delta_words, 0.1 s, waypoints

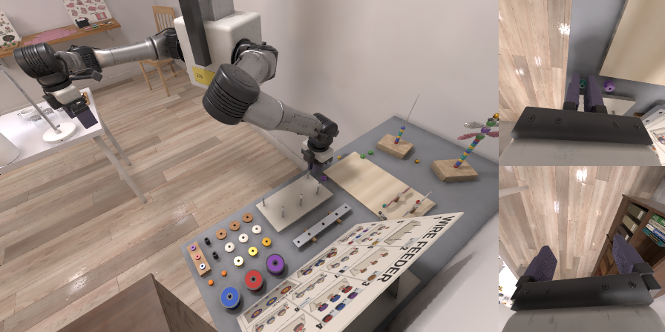R -557 363 601, 0 100 0, 79 0 -61, 94. L 174 624 567, 0 100 0, 55 0 -83, 12. Base. Camera 1450, -7 72 69, 100 10 0

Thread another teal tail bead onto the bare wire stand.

R right 0 L up 17 tipaway 0 close 2 B500500500
